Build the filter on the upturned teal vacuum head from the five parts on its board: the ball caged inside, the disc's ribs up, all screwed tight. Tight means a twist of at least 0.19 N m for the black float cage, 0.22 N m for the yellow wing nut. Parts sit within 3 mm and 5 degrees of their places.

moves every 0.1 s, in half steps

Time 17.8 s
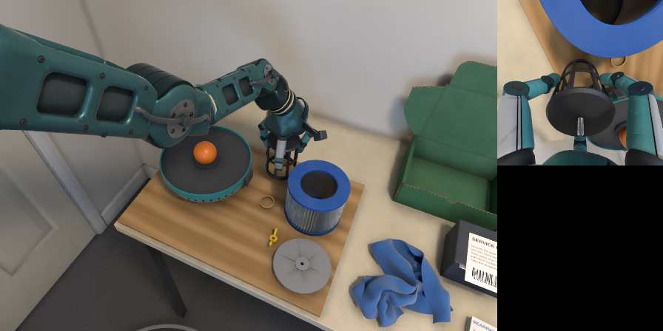C552 R518662388500600500405500470070t500457652i537522652m462522652e468577333

hold
hold
R500482500500496500500
R500462502500488500500
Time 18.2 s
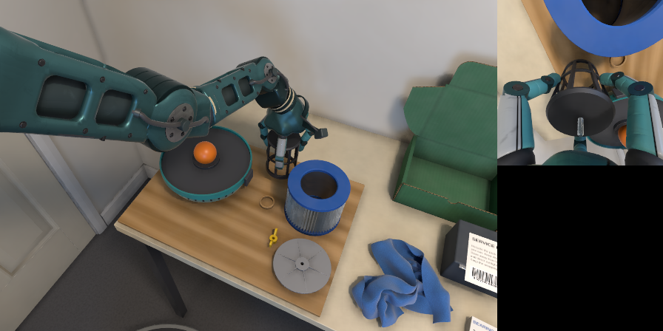C552 R518660389500600500405500468070t500457652i537522652m462522652e468578332

R494438502500480500500
R488420502500476500500
R474408503500472502500
R460408503500468502500
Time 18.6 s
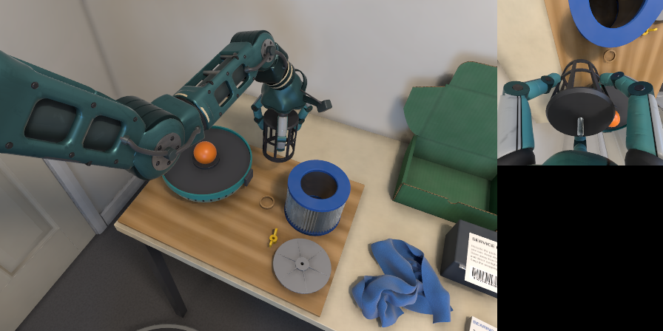C552 R515643389500600500413500451070t500457652i537522652m462522652e464584326

R440418499500468500500
R424434496498468500500
R406454496498468502500
R396474498500468502500
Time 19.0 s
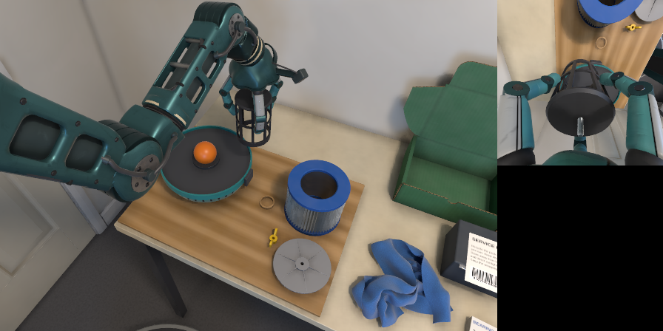C552 R498630388500600500427501432070t500457652i537521652m462522652e456589320

R392492500500468502500
R394504502498468502500
R406510502498472502500
R422512502500476502500
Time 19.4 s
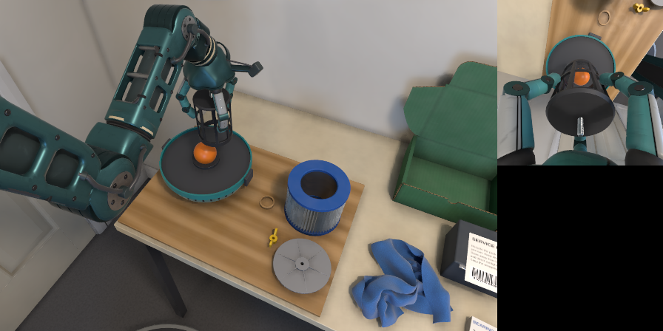C552 R479631388500600500441500419070t500457652i537521652m462522652e447593315

R446512501500482502500
R468512499500488500500
R486508500
R494504500
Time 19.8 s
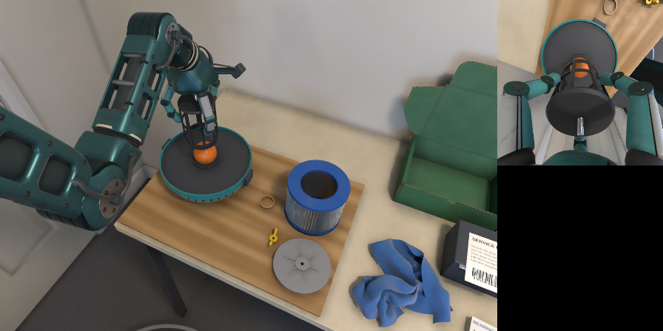C552 R471633388501600500449500414070t500457652i537521652m462522652e444595312

R498500500500500502500
R500500500
hold
hold
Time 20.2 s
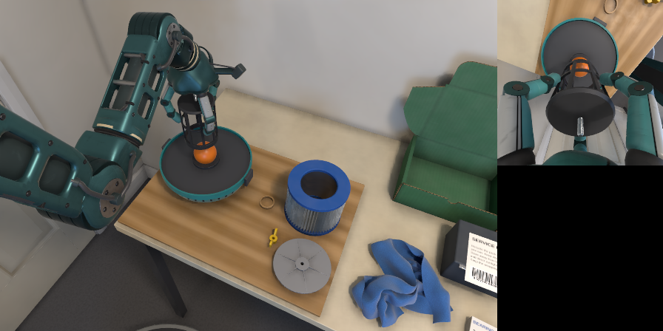C552 R471633388500600500449500414070t500457652i537521652m462522652e444595312

R500520500500498500500
R502542500500494500500
R502562498500492500500
R502570500500490500500
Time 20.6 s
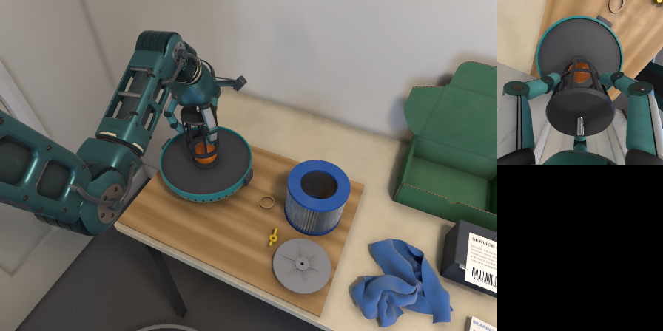C552 R471643388500600500453500412070t500457652i537521652m462522652e444595311

R500558498500492500500
R498540498
R498526498502498500500
R500522500
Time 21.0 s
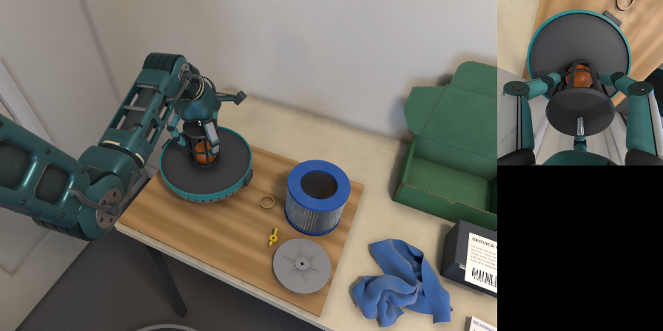C552 R471651388500600500456500410070t500457652i537521652m462522652e444596309

R502512500
hold
hold
R498502496498542500500
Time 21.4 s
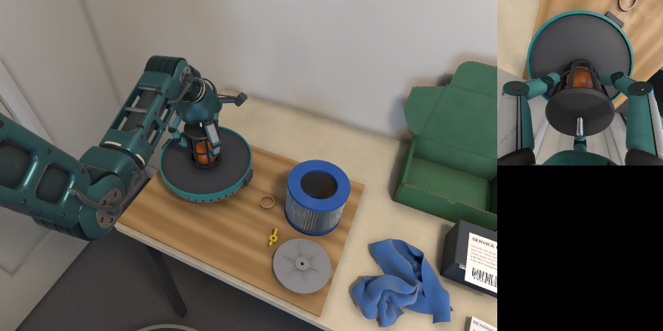C552 R471652389500600500454500411070t500456652i537521652m463522652e444596309

R498502496498584500500
R496502498500606500500
R496504498500612500500
R496504498498616500500i474484491m526484491
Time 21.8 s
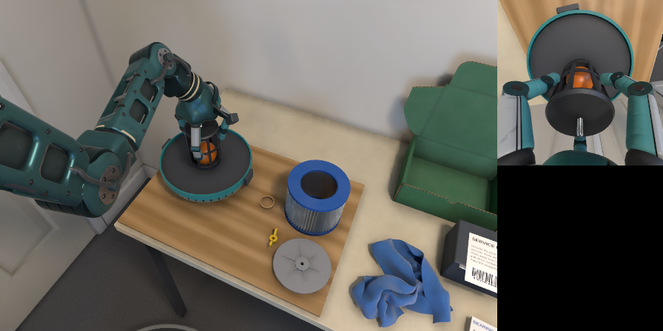C552 R471652389499600501405500467070t500456652i537521652m463522652e443594316

R498502498498616500500i474484491m526484491
R498502498498616500500i475484491m526484491
R498502498498616500500i475484491m526483491
R498502498498616500500i474484491m526483491
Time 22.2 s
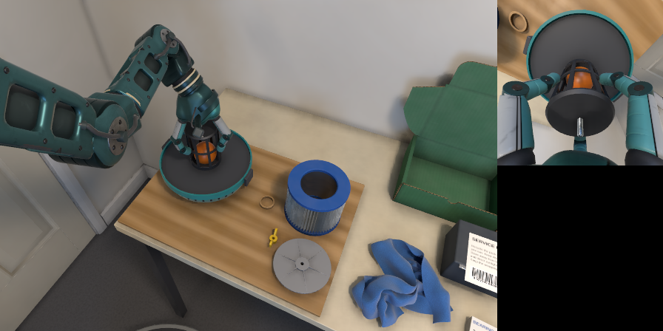C552 R471652388500600501408499539070t500456652i537521652m462522652e444586330

R498502500498614500500i474484491m526483491
R498502500498614502500i475484491m526483491
R498502500498610502500i474484491m526483491
R500502498498576502500i475484491m526483491
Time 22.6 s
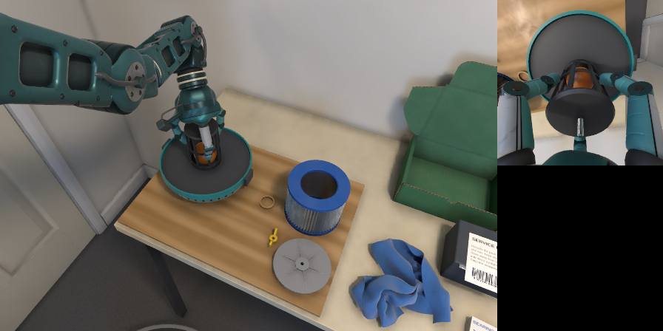C552 R471653389500600500473500596070t500457652i537521652m462522652e450574344

R500500498498532500500i474484491m526483491
R500500498500508500500i474483491m526483491
Rt500521495i474483491m526483491
Ri474483491m526483491
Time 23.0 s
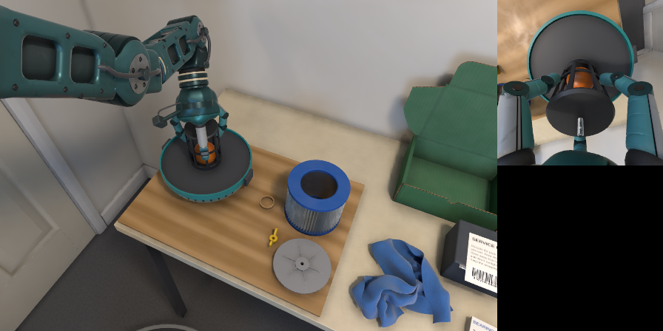C552 R471653388500600500481500598070t500457652i537521652m462522652e452572346

Rt500518496i478486493m522485493
R500502500500496500500t500507499i490494498m510493498
Rt500499500i500500501m500500501
R500502500500496500500t500499500i501500500m499500500
R500502500500496500500t500498500i501501500m499501500
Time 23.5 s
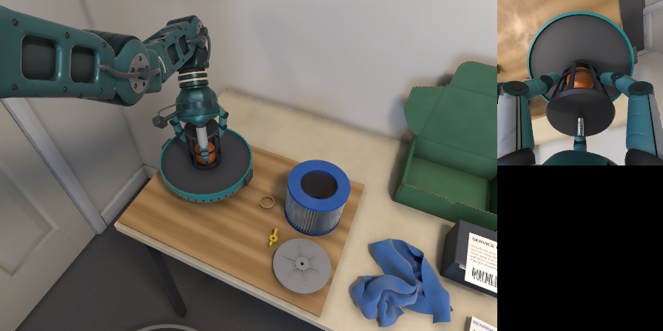C552 R471653388500600500479500598074t500455652i539522652m460523653e452571346

R500502500500492500500t500498500i501501500m499501500
R500500502500484500500t500496500i504502500m497502500
R500500502500452500500t500494500i507504500m494504500
R500500500502416500500i506503500m495503500
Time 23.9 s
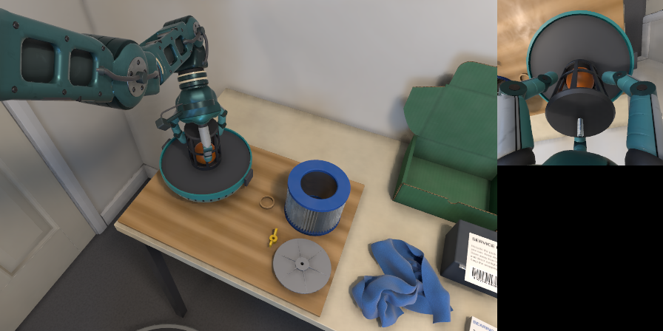C552 R471653389500600500463500593082t500451652i543525652m457525653e450574344

R498500498502396500500t500496501
R498498498500390500500
R500500500500390498500
R500502500500388498500
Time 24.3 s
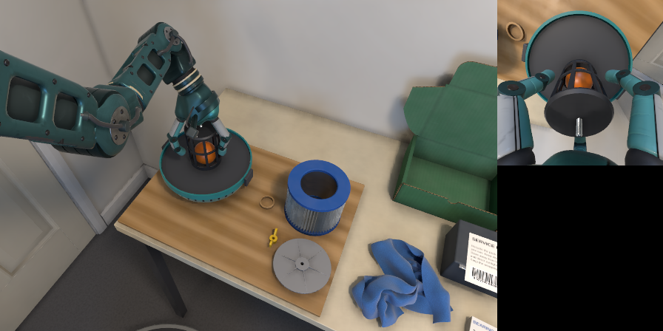C552 R470653388499600500413499550090t500447653i546526652m454527653e444585331

R500502500500388500500
R500500500502390500500
R500500498502390500500
R500500498502392500500
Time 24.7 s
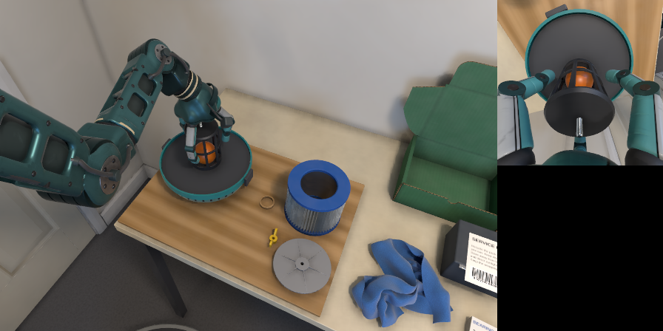C552 R471653388500600499408499462090t500447653i546526652m454527653e443593317

R502498500502426500500
R502500500502470500500
hold
R498502500500500500500
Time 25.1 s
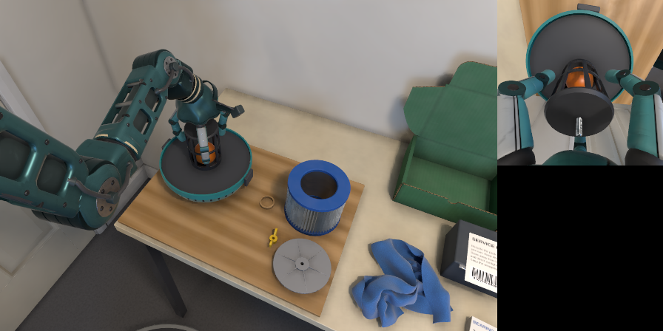C552 R471653388500600500425500434090t500447653i546526652m454527653e443595312

Rt500501500i498499500m501499500
R500500498500502500500t500507500i494496500m506496500
R500500498t500512500i490494500m510494500
R500500500500504500500t500505499i493496499m507496499
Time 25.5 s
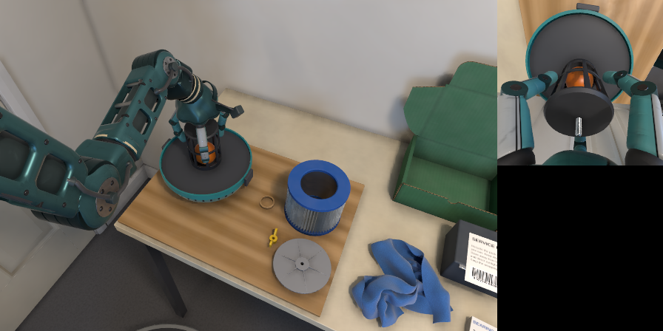C552 R471653388500600500425500434077t500453653i540523652m459524653e443595312

Rt500512497i484491496m516491496
R498500500500504500500t500520494i476486492m524486492
R498500502500506500500t500523494i473484491m526485491
R498500502500538500500
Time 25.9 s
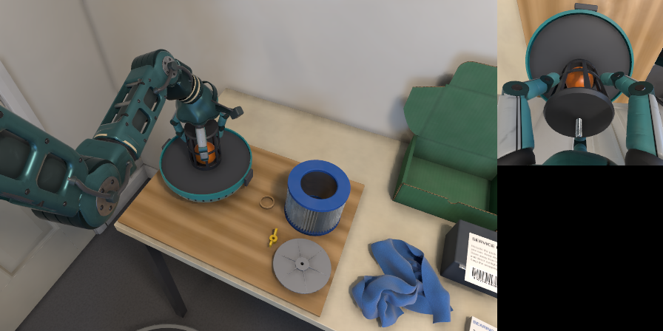C552 R471653388500600500423500437070t500456652i538522652m463521652e443595313

R498500500500578502500t500521495
R498500502500604500500
R498500502498610500500
R500500502500610500500
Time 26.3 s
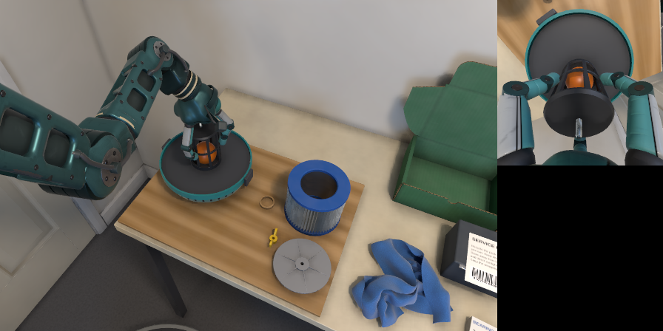C552 R471653388500600500400500497070t500456652i537521652m463521652e443590323

R500500502500610500500
R500500502498610500500
R500500502498610500500
R500500500498610500500
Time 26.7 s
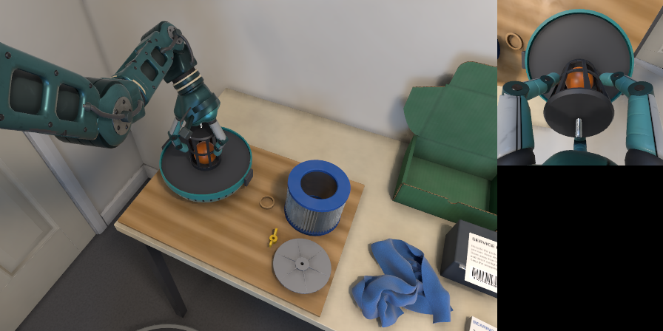C552 R471653389500600500421500561070t500456652i537521652m463521652e446580338

R500500500500608502500
R500500498500574502500
R500498498498532500500
hold
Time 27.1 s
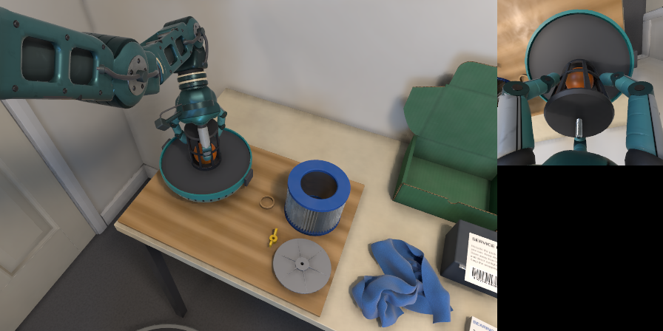C552 R471653389500600500473500596070t500456652i537522652m463521652e451572346

hold
R500500498500498502500t500518496i478486493m522487493
R500500498500496502500t500508499i490494498m509494498
R500500498500496500500t500499500i500500501m500500501
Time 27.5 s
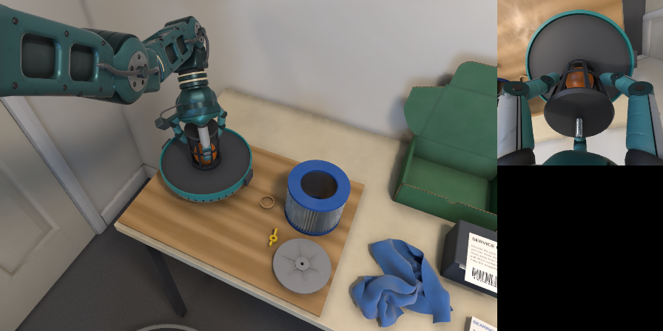C552 R471653389499600500472500596071t500456652i538522652m462522652e452571346

R500502498500496500500t500499500i501500500m499500500
R502502498500492500500t500498500i501501500m499501500
R502502498500482500500t500498500i501501500m499501500
R500500500502446500500t500496500i503502500m497502500
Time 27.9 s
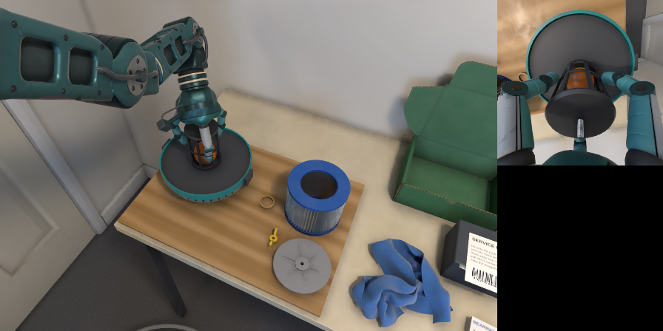C552 R471653389500600500465500594076t500454652i540523652m460523652e451573345

R500500500502412500500t500494500i506504500m494503500
R500500500500394498500
R500498500500390498500i503502500
R498500500500390500500
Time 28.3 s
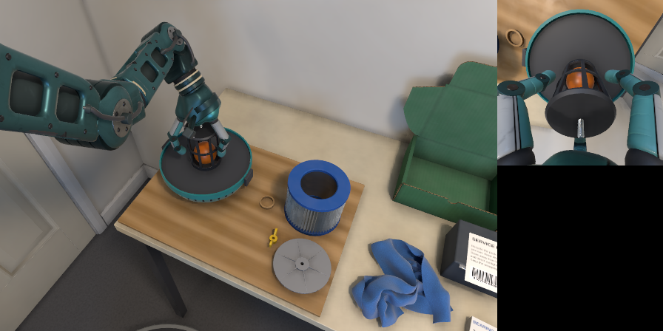C552 R471653389499600500413500549088t500448652i546526652m455526652e445584333

R500502498500390500500
R500502498502390500500
R500500500502390500500
R500500500502390500500
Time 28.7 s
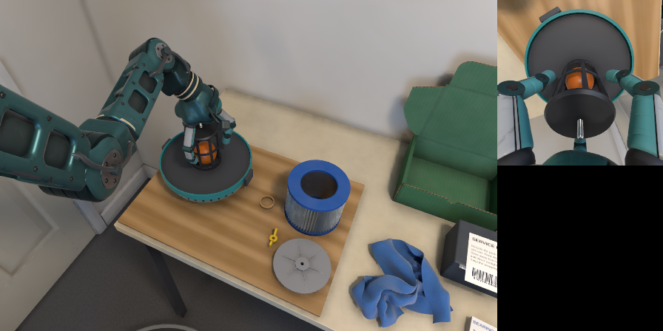C552 R471654389499600499402499481088t500448652i546526652m455526652e443592319

R498500500502398500500
R500500500502436498500
R502500500502476498500
hold
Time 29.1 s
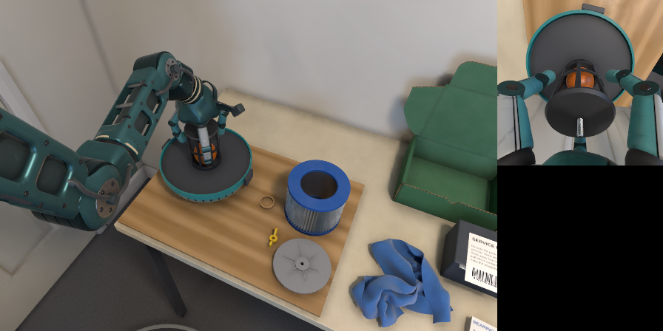C552 R471653389501600500429500429088t500448652i546526652m455526652e443595312

R500500500
Rt500503500i497499500m503499500
R498500500500502502500t500509500i493496500m507496500
Rt500502500i497498500m503498500
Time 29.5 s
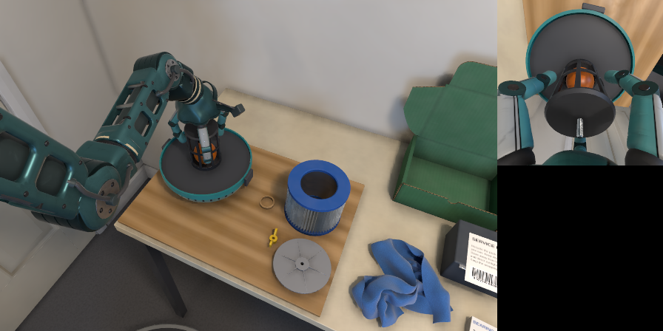C552 R471653389500600500429500430082t500451652i543525652m457525652e443595312

R500500500500504500500t500509499i488493498m512493498
Rt500504500i497498500m503498500
R500500500500504500500t500500501i500500501m499500501
R500500500500510500500t500508499i489494498m511494498
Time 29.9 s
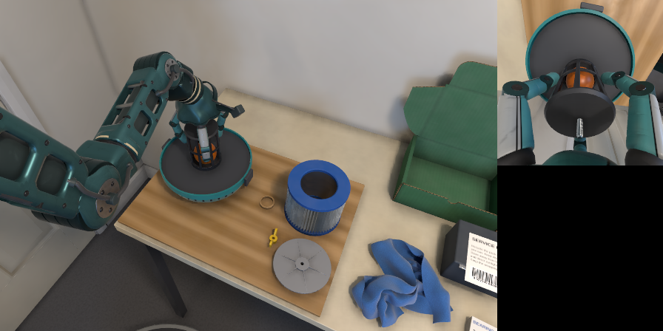C552 R471653389500600500428500431074t500455652i539523652m461523652e443595312

R500500498498544500500t500517496i478487494m522487494
R498500500498582500500t500523493i471483489m529483489
R498500500500602500500i472484490
R498500500500608500500t500522494m528484490
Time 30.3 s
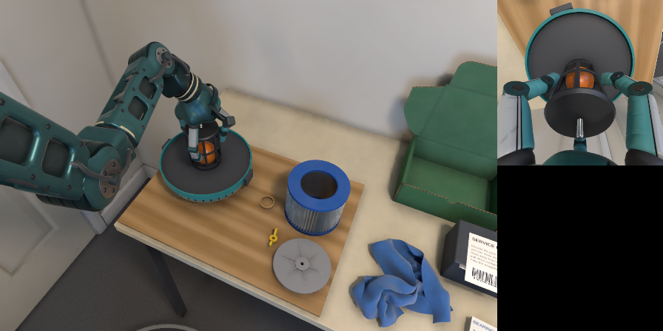C552 R471654389500600500403500474070t500456652i537522652m463522652e442592319

R498500500500608500500
R498500500498606500500
R498500498498606500500
R498500498498602500500
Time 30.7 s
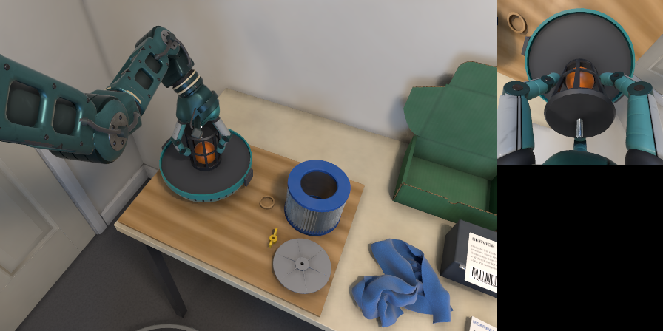C552 R471654389500600500413500550070t500457652i537522652m462522652e445584333

R498498498500578500500
R498498498500550500500
R498498498500530502500
R498498498500520502500
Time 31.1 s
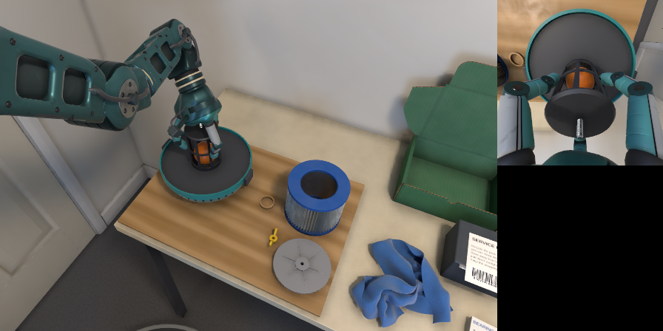C552 R471654389500600500441500581070t500457652i538522652m462522652e448578341

R496498498500512500500
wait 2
R496496498t500516497i478488494m522488494
R498496498t500505499i492496499m508496499
Rt500499500i501500500m499500500
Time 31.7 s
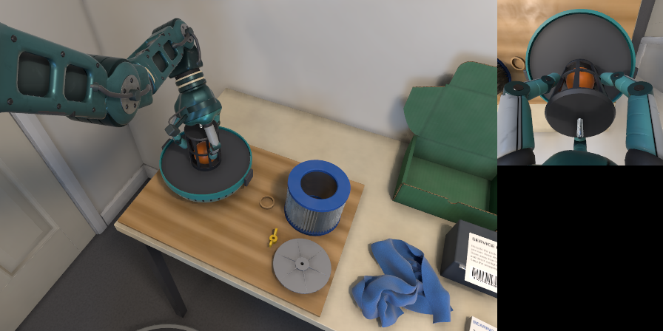C552 R471654389500600500445500584071t500457652i538522652m462522652e448577341

R498496498t500499500
R500496500t500498500i501501500m499500500
R502494500500498502500t500498500i502501500m499500500
R502488500500486502500t500495500i505503500m497502500
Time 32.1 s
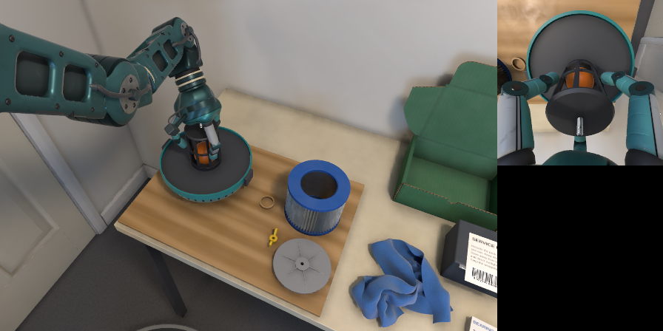C552 R471653389500600500445500583076t500454652i540523652m459524652e448577341

R502484500500474500500t500490500i509505500m490506500
R504480500500466500500t500485500i513507500m487508500
R506476498500464500500t500483500i515509500m485509500
R510476496502464500500t500483500i516509500m485508500
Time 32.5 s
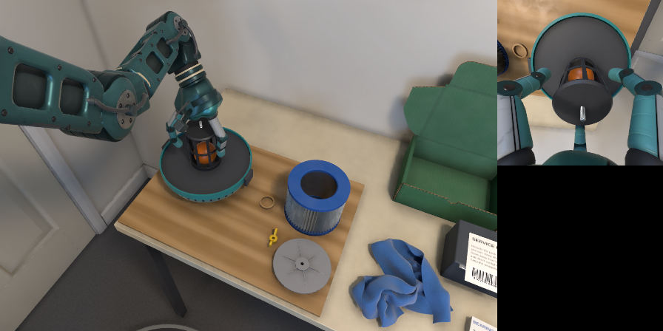C552 R472649388499600500428500569107t500438652i553531653m446531653e447581337

R514476494500466498500t500484501i516509500m485509500
R522476488500474498500t500482500i515509500m486508500
R534476483500482500500t500490500
R554482477500486500500t500495499
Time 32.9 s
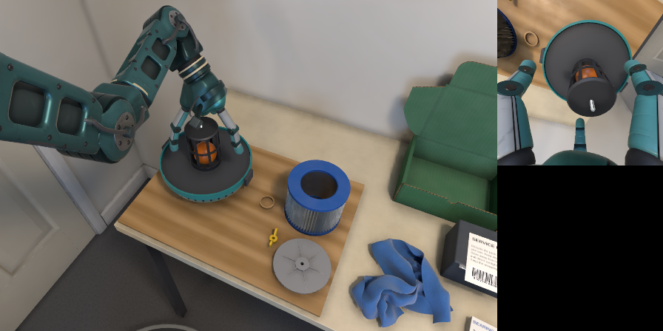C552 R476643386500600500416500554148t500416653i573542653m428542653e447585331

R571488468500484500500
R585496464500484500500
R591502462500482500500
R593504460500482500500
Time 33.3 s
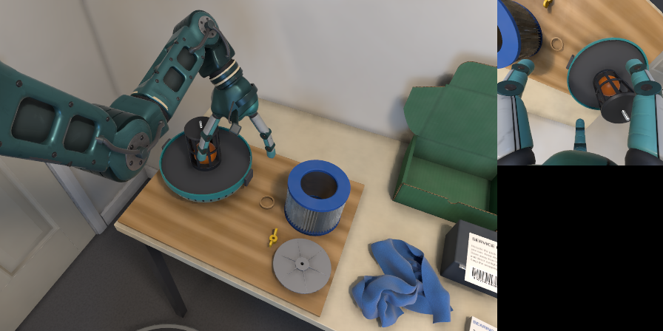C552 R493642379499600500410499543148t500416652i573542653m427542653e453587326

R595502460500482498500
R595502458500482498500
R597504458500482498500
R599506458502482500500
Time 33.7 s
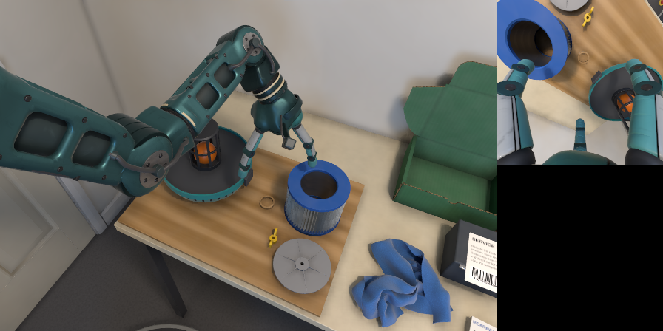C552 R514643370499600499405500531148t500416652i573542653m427542653e461588321

R597508458502484500500
R589512462500486498500
R573518470500490498500
R548520481500494498500
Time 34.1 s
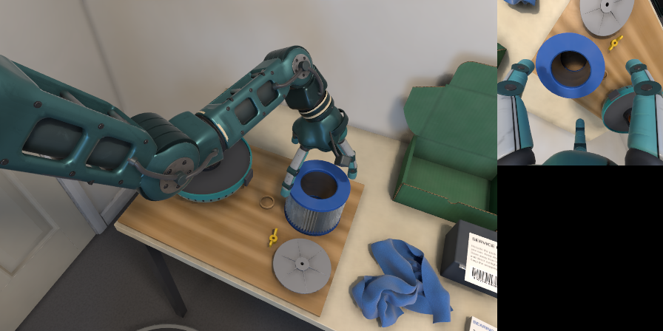C552 R532646363499600500402499521148t500416652i573542653m427542653e470585319

R526516489500496498500
R512510496
R506504500
R502502500
